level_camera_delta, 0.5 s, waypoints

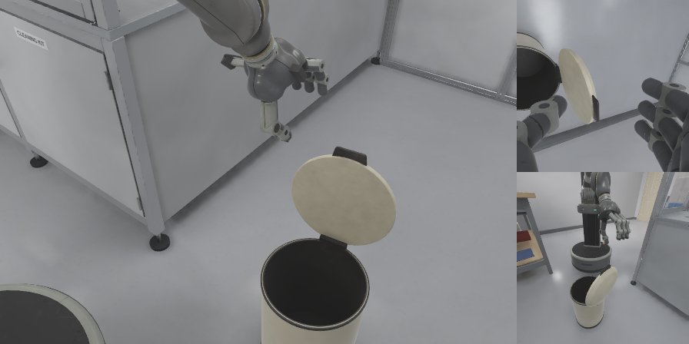R 72 485 752, 39 84 37, 44 -52 73, 90, tips 0 -57 176, 30 56 178, 0 56 178, -30 56 178. Camera 1203, 0 65 76, 100 1 0

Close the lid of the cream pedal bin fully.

R557552526458494445501i500501500m500501500r500501500
